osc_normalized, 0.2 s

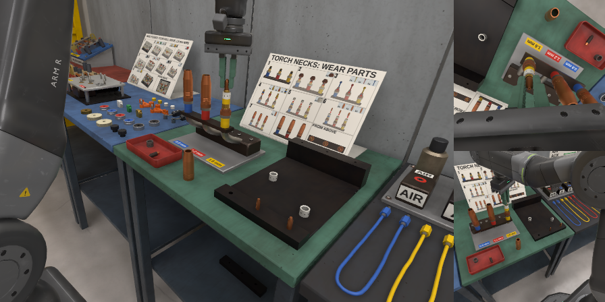R 632 79 228, 0 0 -100, -45 89 0, 11. Base. Camera 56 -346 390, 73 52 -45, 60 -80 5

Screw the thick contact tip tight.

[0.000, 0.000, 0.000, 0.000, 0.000, 0.000, 0.53, 0.000, 0.000, 0.000]
